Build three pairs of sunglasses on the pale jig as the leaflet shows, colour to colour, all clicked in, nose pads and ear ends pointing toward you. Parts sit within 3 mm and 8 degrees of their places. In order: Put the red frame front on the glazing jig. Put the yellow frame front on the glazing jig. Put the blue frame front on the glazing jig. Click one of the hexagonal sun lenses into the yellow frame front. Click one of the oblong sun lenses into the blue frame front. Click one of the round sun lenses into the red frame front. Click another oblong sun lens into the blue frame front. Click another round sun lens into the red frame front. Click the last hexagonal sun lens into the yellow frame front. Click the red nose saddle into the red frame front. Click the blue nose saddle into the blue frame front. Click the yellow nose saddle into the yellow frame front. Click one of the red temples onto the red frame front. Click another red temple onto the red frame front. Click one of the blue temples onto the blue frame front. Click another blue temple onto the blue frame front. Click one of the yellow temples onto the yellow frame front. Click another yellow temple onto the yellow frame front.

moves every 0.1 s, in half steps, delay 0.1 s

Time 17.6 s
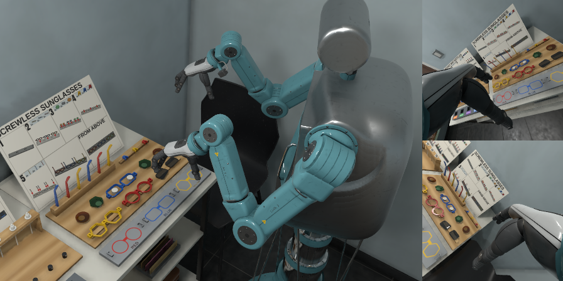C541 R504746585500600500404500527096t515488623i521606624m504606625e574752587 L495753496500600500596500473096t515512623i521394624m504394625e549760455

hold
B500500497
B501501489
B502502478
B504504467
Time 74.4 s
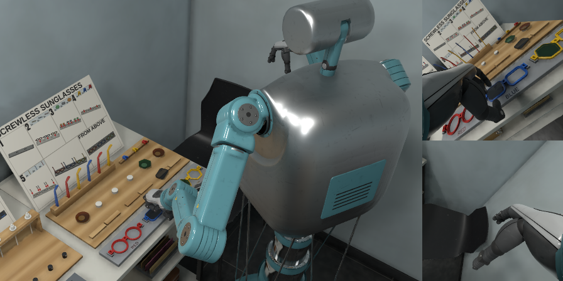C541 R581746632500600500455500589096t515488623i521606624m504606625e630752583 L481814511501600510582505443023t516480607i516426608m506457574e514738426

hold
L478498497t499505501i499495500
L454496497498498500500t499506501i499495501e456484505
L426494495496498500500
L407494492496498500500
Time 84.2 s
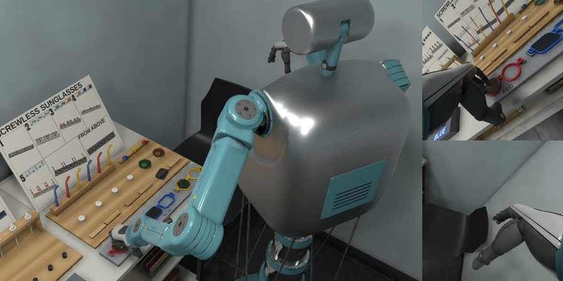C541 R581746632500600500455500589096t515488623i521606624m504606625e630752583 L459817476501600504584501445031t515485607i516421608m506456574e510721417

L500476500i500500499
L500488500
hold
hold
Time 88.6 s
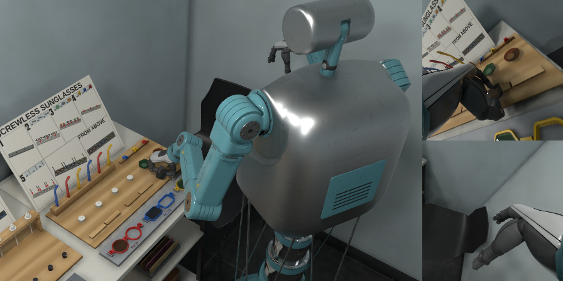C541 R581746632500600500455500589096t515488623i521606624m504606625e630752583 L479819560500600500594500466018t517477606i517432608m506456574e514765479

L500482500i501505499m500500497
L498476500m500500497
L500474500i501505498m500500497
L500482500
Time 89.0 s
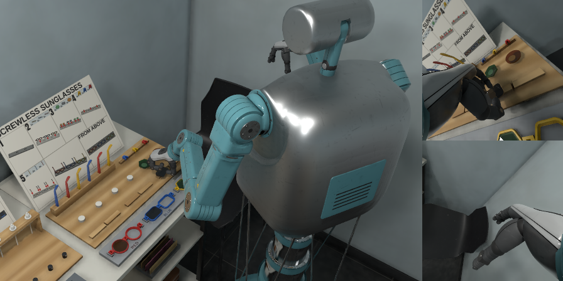C541 R581746632500600500455500589096t515488623i521606624m504606625e630752583 L479816560500600500594500466017t517476607i517432608m506456569e514765478

Lm500500497
hold
hold
L505500484502504500500
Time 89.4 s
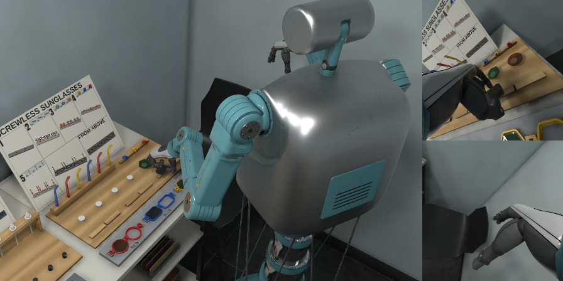C541 R581746632500600500455500589096t515488623i521606624m504606625e630752583 L479814560500600500594500466017t517476607i517432608m506456566e514765478

L508500461502508500500
L512500435504514500500
L513500419506518500500e488474397
L516500411506520498500e485462387
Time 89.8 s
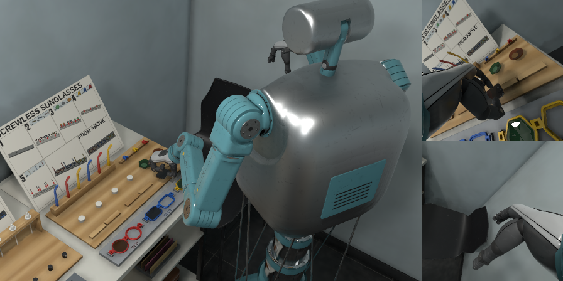C541 R581746632500600500455500589096t515488623i521606624m504606625e630752583 L481814552501600502592500461017t517476607i517432608m506456565e514764469

L516500409506518498500e489452390
L515502417506516498500
L512506431504514500500
L507514457502510500500
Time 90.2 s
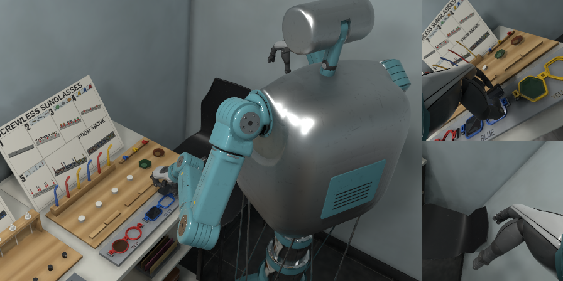C541 R581746632500600500455500589096t515488623i521606624m504606625e630752583 L484814534502600506586501449017t517476607i517432608m506456565e512754446

L503518480
L501514492
hold
hold
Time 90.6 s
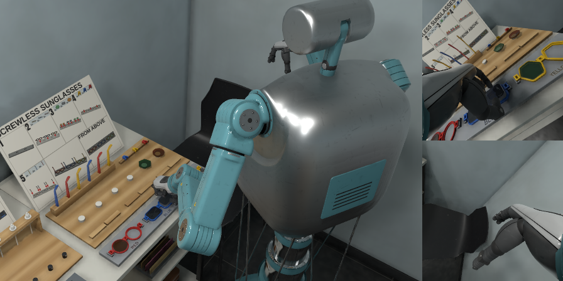C541 R581746632500600500455500589096t515488623i521606624m504606625e630752583 L485817528503600507583502445017t517476607i517432608m506456565e512751440

hold
L500504502
L502508502
L502512502500498500500
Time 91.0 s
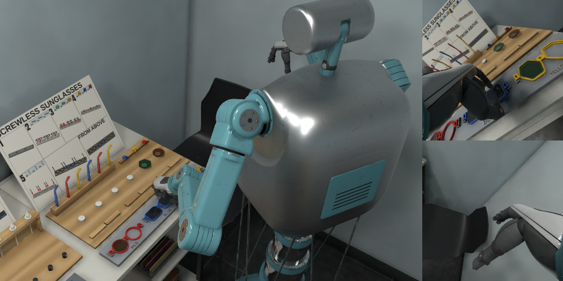C541 R581746632500600500455500589096t515488623i521606624m504606625e630752583 L485817528503600507583502445017t517476607i517432608m506456565e512751440

L500510502
L500506500
hold
hold
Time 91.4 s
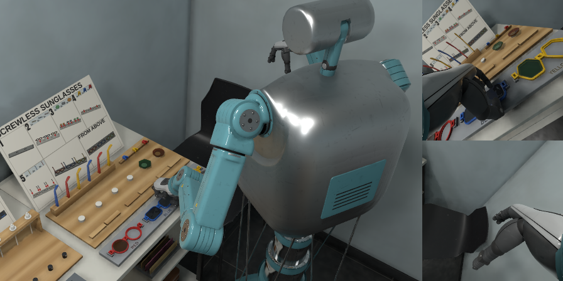C541 R581746632500600500455500589096t515488623i521606624m504606625e630752583 L486819528503600507584502446017t517476607i517432608m506456565e513752441

hold
Lt500498499i500502499
Lt499500500i500501500
Lt500501500i500499500
Lt500502500i500498500
Lt500503500i500497500
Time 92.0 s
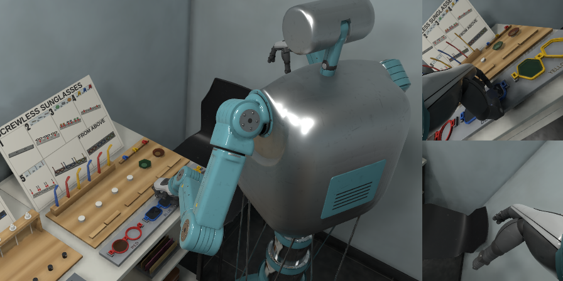C541 R581746632500600500455500589096t515488623i521606624m504606625e630752583 L486819528503600507584502446017t517476607i517432608m506456565e513752441

Lt500504501i500497500
Lt499505501i499496500
Lt499504500
Lt500504500
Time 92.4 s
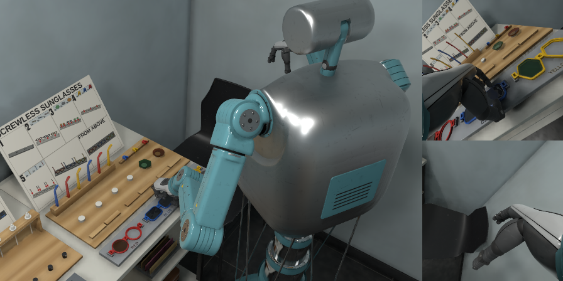C541 R581746632500600500455500589096t515488623i521606624m504606625e630752583 L486819528503600507584502446023t517480607i517428608m506456565e513752441

Lt500500499m500500503
Lt500498500m500500505
L500496500m500500506
L500494500t500498500m500500505
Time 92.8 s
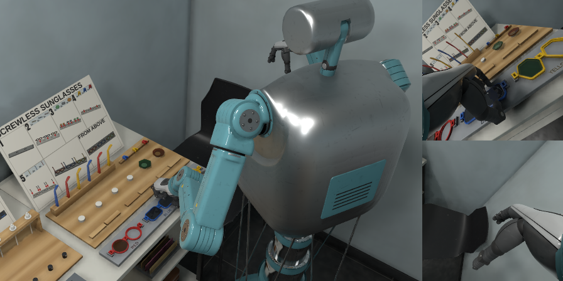C541 R581746632500600500455500589096t515488623i521606624m504606625e630752583 L486819528503600507584502446025t516482607i516426608m506456568e513752441

L500492500m500500504
L500492500
L500492500
L506492496
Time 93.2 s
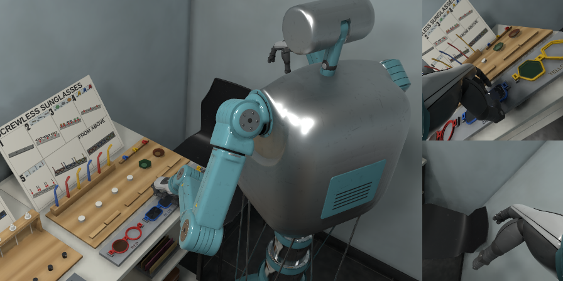C541 R581746632500600500455500589096t515488623i521606624m504606625e630752583 L486818528503600507584502446024t516480607i516426608m506457574e513751440

L513494491
L521500487
L523504485
L517506489
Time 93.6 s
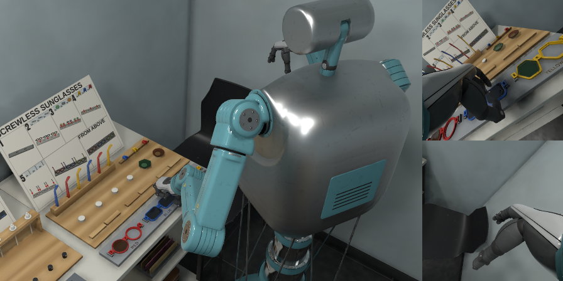C541 R581746632500600500455500589096t515488623i521606624m504606625e630752583 L488817526503600507584502446023t516480607i516426608m506456574e515751438

L510508495
L502510500
L500510500
L500508500
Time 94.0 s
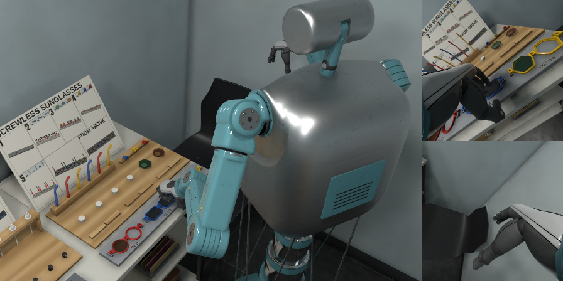C541 R581746632500600500455500589096t515488623i521606624m504606625e630752583 L491818525503600507584502446023t516480607i516426608m506456574e517751438

L500506500
L500506500
hold
L502500498
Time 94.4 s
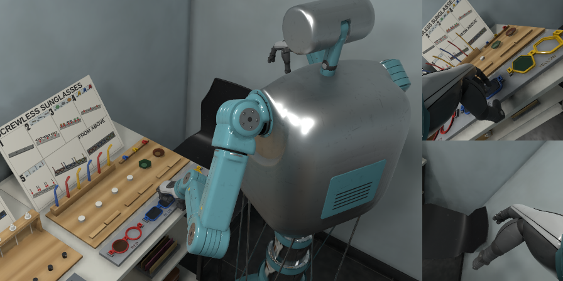C541 R581746632500600500455500589096t515488623i521606624m504606625e630752583 L490819525502600507584502446023t516480607i516426607m506456574e518751438

L502488498e490494495
L500478500
L498472500
L500476500
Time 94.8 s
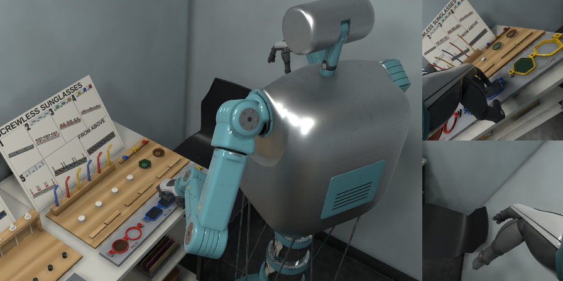C541 R581746632500600500455500589096t515488623i521606624m504606625e630752583 L491816525503600507584502446024t516480607i516426608m506456574e516750437

hold
hold
hold
L493498522t499506502i499495501
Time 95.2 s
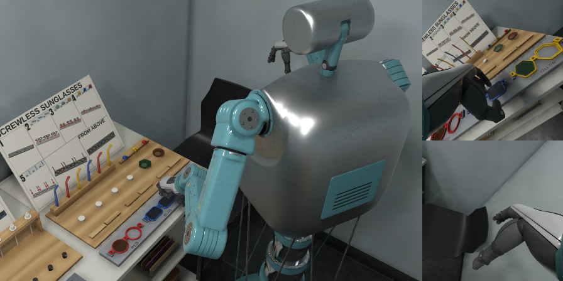C541 R581746632500600500455500589096t515488623i521606624m504606625e630752583 L491814525503600507584502446024t516480607i516426608m506456574e516749436

L487496549
L481496575498498500500
L474496594496498500500e476546592
L472494604496500500500e475542606
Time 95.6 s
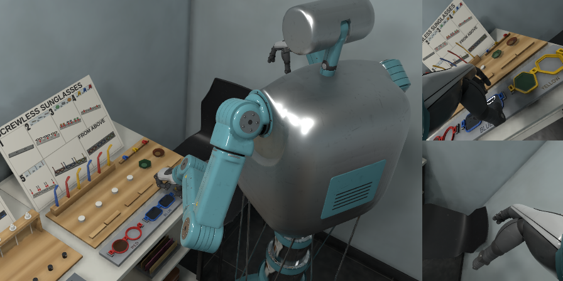C541 R581746632500600500455500589096t515488623i521606624m504606625e630752583 L487813536502600506584501446031t515485608i516421609m506456574e514755445

L473494606496500502500e479534610
L473494606496498502500
L473492606
L473492606498498500500
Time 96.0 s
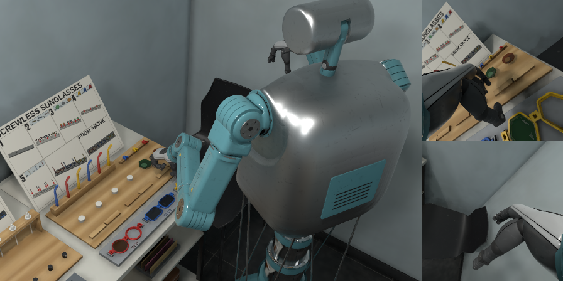C541 R581746632500600500455500589096t515488623i521606624m504606625e630752583 L481812559501600503585500447032t515486609i516421609m506456574e509762468

L472494604496498500500
L476496596
L477496584498500502500
L484504559
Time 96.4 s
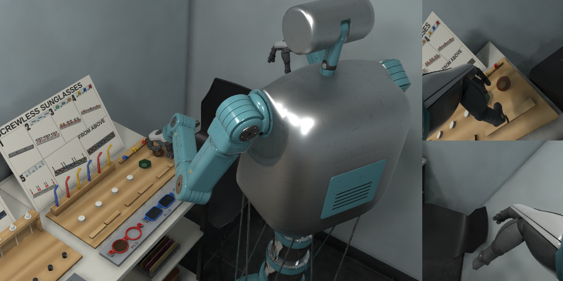C541 R581746632500600500455500589096t515488623i521606624m504606625e630752583 L476811578501600500585499448032t515486609i516421609m506456574e507763492

L492510535
L497508514
L498502504
hold
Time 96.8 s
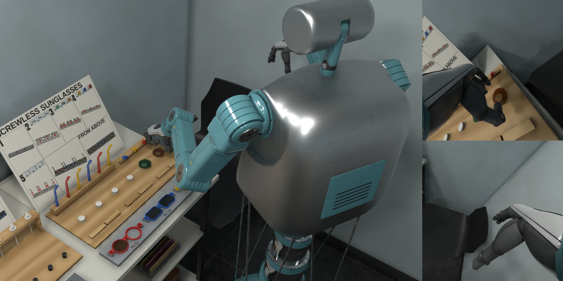C541 R581746632500600500455500589096t515488623i521606624m504606625e630752583 L474812587501600500585499448032t515486609i516421609m506456574e507761501

hold
hold
L500518498
L500534500
L500534500
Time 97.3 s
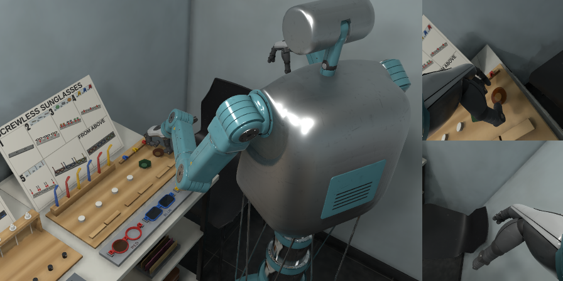C541 R581746632500600500455500589096t515488623i521606624m504606625e630752583 L474815586501600500585500448032t515486609i516421609m506456574e507761501

L500524500500500502500
hold
L502504500
hold
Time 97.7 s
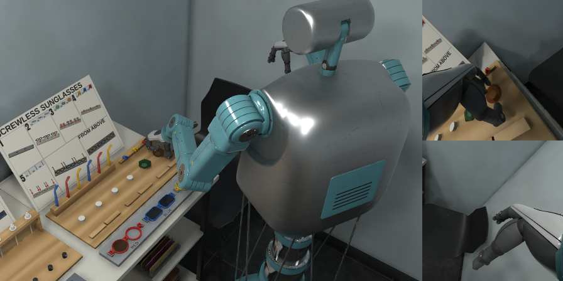C541 R581746632500600500455500589096t515488623i521606624m504606625e630752583 L474819587500600500585500448032t515486609i516421609m506456574e508761502

hold
Lt501497498i501502498
L498500500t501495498i501504499
L498500502i501504499
Lt501495499i501505500
Li500505500
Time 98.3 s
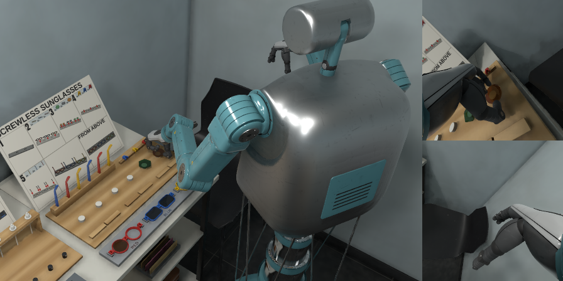C541 R581746632500600500455500589096t515488623i521606624m504606625e630752583 L474819587500600500585500448025t516481607i517425608m506456574e508761502

Lt500501500i500501500
Lt500499500i500502499m500500499
Lt500497499i501503498m500500497
L500500500i500503499
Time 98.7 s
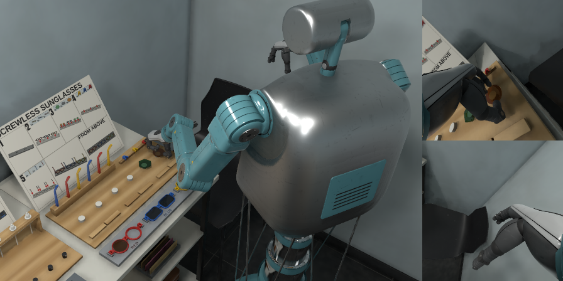C541 R581746632500600500455500589096t515488623i521606624m504606625e630752583 L474819587500600500585500448024t516481607i517427608m506456573e508761502

L500492500t500496499i500503499m500500497e492498499
L500482500m500500497
L500474500m500500497
L500474500m500500497
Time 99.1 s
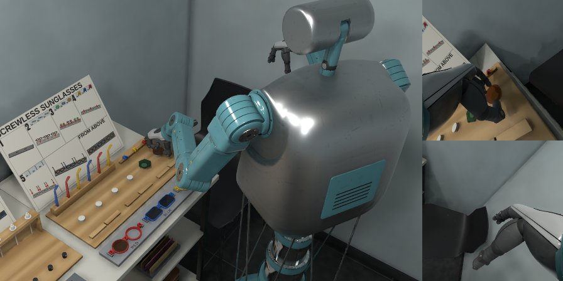C541 R581746632500600500455500589096t515488623i521606624m504606625e630752583 L474817587500600500585500448024t516480606i516427607m506456570e507761502

L500484500
L500494500m500500497
hold
hold
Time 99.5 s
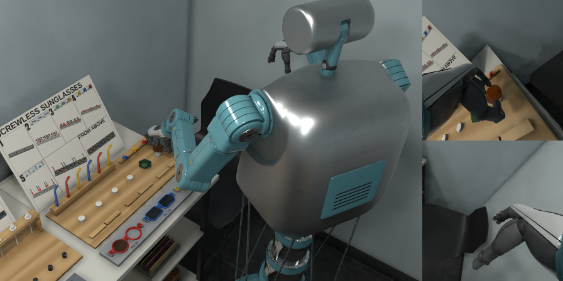C541 R581746632500600500455500589096t515488623i521606624m504606625e630752583 L474814587500600500585500448024t516480607i516427607m506456566e507761501

L497500478
L493500452
L489500425
L488500407
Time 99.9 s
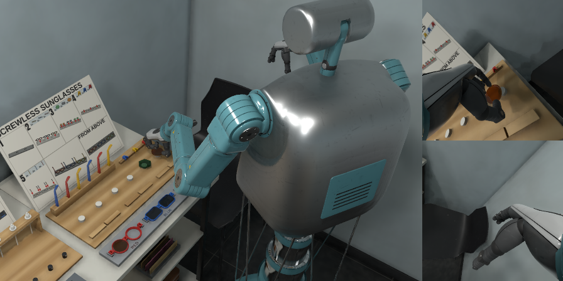C541 R581746632500600500455500589096t515488623i521606624m504606625e630752583 L473814580500600500585500448024t516480607i516427607m506456565e506762497

L488502397502502500500
L487502395e485488391
L485500395e483480393
L486500397
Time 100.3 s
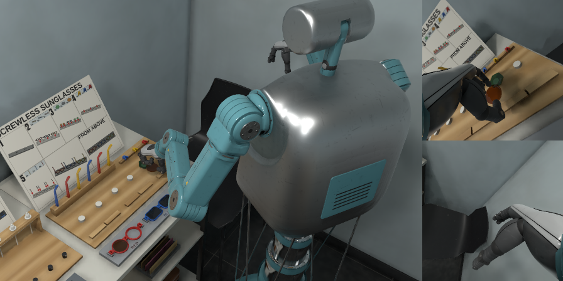C541 R581746632500600500455500589096t515488623i521606624m504606625e630752583 L470814558500600501585501447024t516480607i516427607m506456565e504762475

L487502395500502500500
L487502395502502500500
L487502395
L485500395
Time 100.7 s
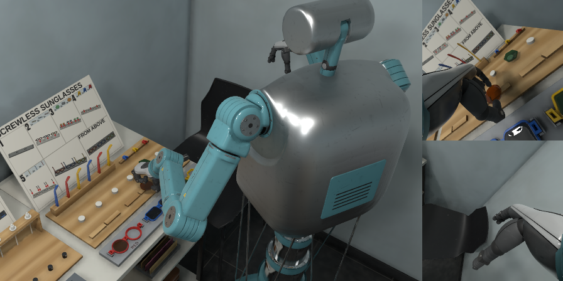C541 R581746632500600500455500589096t515488623i521606624m504606625e630752583 L468814539500600502584502446024t516480607i516427607m506456565e503755453

L485500395500502500500
L487500395
L487502395502500500500e509432425
L486502397
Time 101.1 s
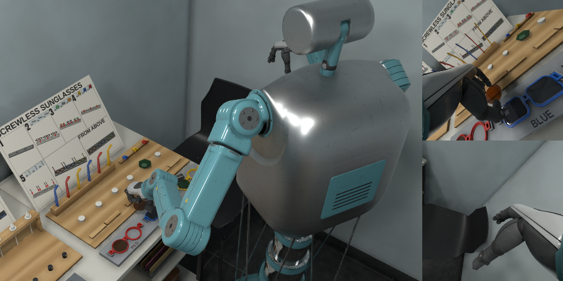C541 R581746632500600500455500589096t515488623i521606624m504606625e630752583 L465814514500600503584502445024t516480607i516427607m506456565e504742434

L488504403500502500500
L489506417
L493512444
L496518470
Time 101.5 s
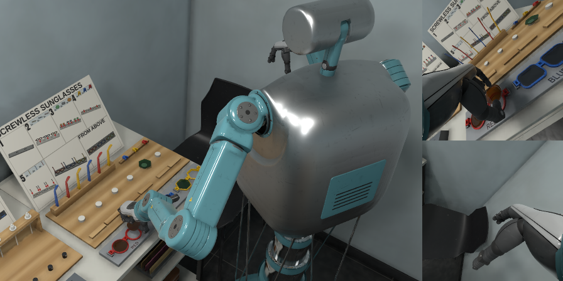C541 R581746632500600500455500589096t515488623i521606624m504606625e630752583 L462815495500600504583502444024t516480607i516427607m506456565e507730422

L499514488
hold
hold
hold
L502506502
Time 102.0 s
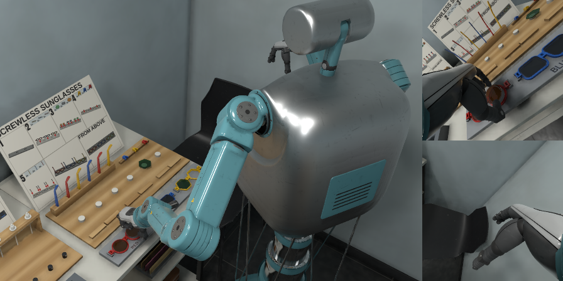C541 R581746632500600500455500589096t515488623i521606624m504606625e630752583 L462817492500600504583502444024t516480607i516427607m506456565e508729422

L502510504
L502512502
L500510500
L500506500
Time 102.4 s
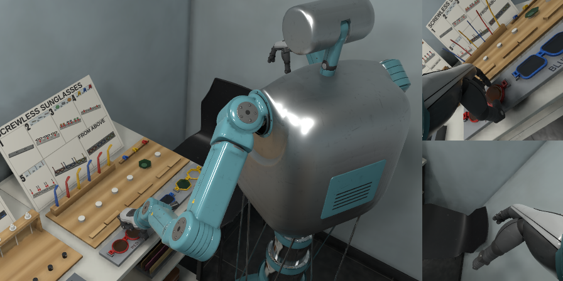C541 R581746632500600500455500589096t515488623i521606624m504606625e630752583 L463819493500600504583502445024t516480607i516427607m506456565e509731422

L500502500
hold
hold
Lt500497499m500499499
Lt500499500i500502500
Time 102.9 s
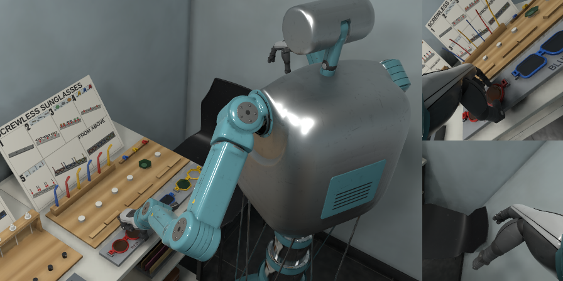C541 R581746632500600500455500589096t515488623i521606624m504606625e630752583 L463819493500600504583502445023t516480606i516426607m506456565e509731422

Lt500501500i500499500m500501500
Lm500501501
Lt499502500i500498500
Lt499503500i500497500
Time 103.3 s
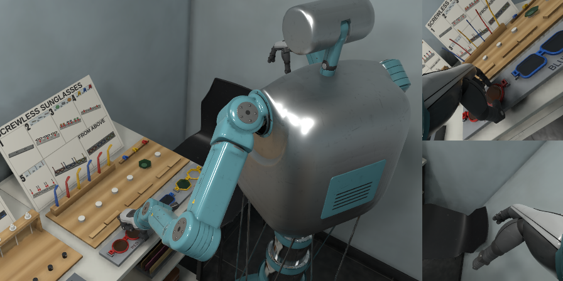C541 R581746632500600500455500589096t515488623i521606624m504606625e630752583 L463819492500600504583502445024t516480606i516426607m506457565e509731422

Lt499504501i500496501
Lt499504501i499497500
Lt500504501
Lt501504501
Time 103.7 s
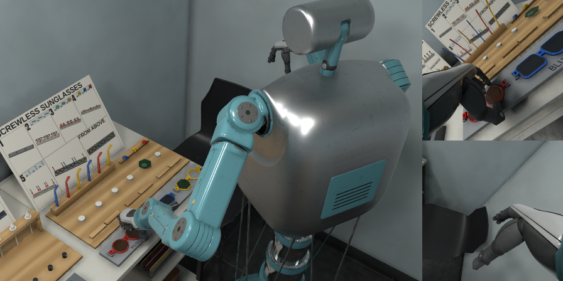C541 R581746632500600500455500589096t515488623i521606624m504606625e630752583 L462819493500600504583502445029t515483607i516422608m506457565e509731423

hold
L502502498
L500496500502500502500t500499500m500500504
L500492500m500500506
